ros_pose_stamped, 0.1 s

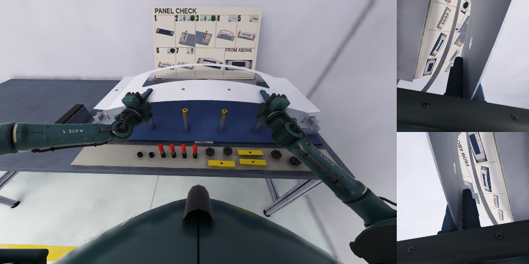R 597 -258 215, 99 6 11, 9 18 -98, 3. L 610 198 215, 96 -24 13, -8 20 98, 3. Base. Head 0 46. Camera 113 0 493, 70 0 -72, 0 -100 0
right_pose: {position: {x: 0.5968, y: -0.2585, z: 0.2149}, orientation: {x: -0.443, y: 0.501, z: -0.461, w: 0.583}}
right_gripper: {position: 0.0028}
left_pose: {position: {x: 0.6095, y: 0.1983, z: 0.2147}, orientation: {x: 0.483, y: 0.450, z: 0.410, w: 0.630}}
left_gripper: {position: 0.0028}
base: {forward: 0.0000, left: 0.0000, turn_left: 0.000}
head: {pan: 0.000, tilt: 0.798}

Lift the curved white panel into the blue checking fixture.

right_pose: {position: {x: 0.5958, y: -0.2585, z: 0.2185}, orientation: {x: -0.435, y: 0.490, z: -0.469, w: 0.592}}
right_gripper: {position: 0.0004}
left_pose: {position: {x: 0.6096, y: 0.1983, z: 0.2164}, orientation: {x: 0.477, y: 0.442, z: 0.416, w: 0.635}}
left_gripper: {position: 0.0000}
base: {forward: 0.0002, left: -0.0001, turn_left: 0.000}
